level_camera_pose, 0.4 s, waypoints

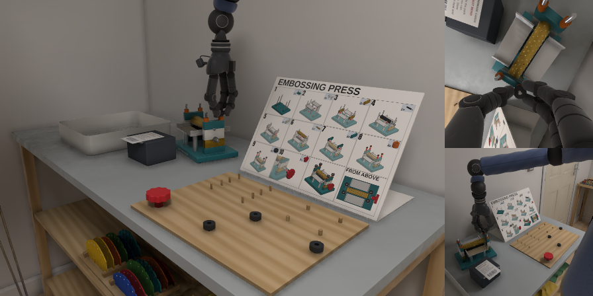R -6 230 1160, -1 100 0, 54 0 84, 13, tips 0 -20 176, 15 15 177, -15 17 178. Base. Camera 389, 0 29 96, 100 0 0
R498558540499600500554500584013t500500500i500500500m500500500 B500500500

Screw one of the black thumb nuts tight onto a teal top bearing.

R498558540499600500585500552000t500509496i500495498m500493497
